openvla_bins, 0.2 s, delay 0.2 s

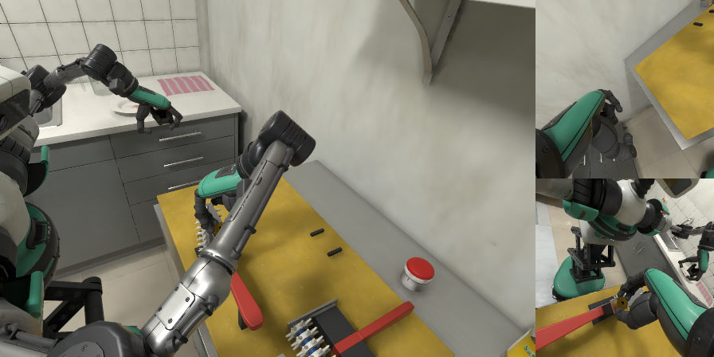R -87 87 538, -5 81 59, -95 -23 23, 19, tips 14 27 124, 24 61 125, 6 62 125, -10 41 60, -21 40 55. L -299 -128 827, -5 81 59, -87 25 -42, 28, tips 16 -17 107, 16 -77 107, 6 -44 74, -10 -40 66, -22 -39 60. Base. Camera 613, 6 -80 -59

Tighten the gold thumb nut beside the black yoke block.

128 127 129 123 199 180 11 129 131 127 128 126 128 128 127 128 128 128 128 128 129 127 128 128 128 128 128 128 74 128 128 128 128 128 128 128 128 128 128 128 128 128 128 128 128 128 128
